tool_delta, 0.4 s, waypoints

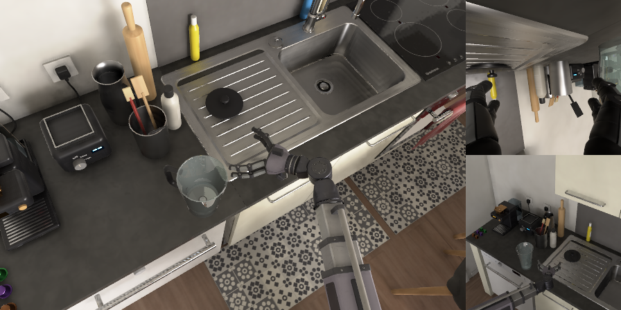R 102 916 491, -86 30 40, -45 -9 -89, 126, tips 18 -86 139, 18 83 140, -18 83 140, -18 -83 140. Camera 999, 7 89 46, 100 -7 0

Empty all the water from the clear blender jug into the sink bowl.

R510580455473497497500t500504502i500497502m500497502r500503503
